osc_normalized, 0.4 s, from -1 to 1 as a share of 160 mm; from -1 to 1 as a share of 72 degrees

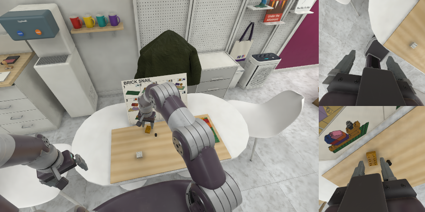R 529 -79 62, 0 0 -100, -46 -89 0, 48. L 266 264 238, 0 0 -100, 34 -94 0, 94. Base. Camera 19 -19 817, 64 -17 -75, -25 -97 0

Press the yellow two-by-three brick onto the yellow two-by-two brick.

[0.003, 0.006, -0.040, 0.000, 0.000, 0.000, -0.01, 0.000, 0.000, 0.000, 0.000, 0.000, 0.000, -1.00, 0.000, 0.000, 0.000]
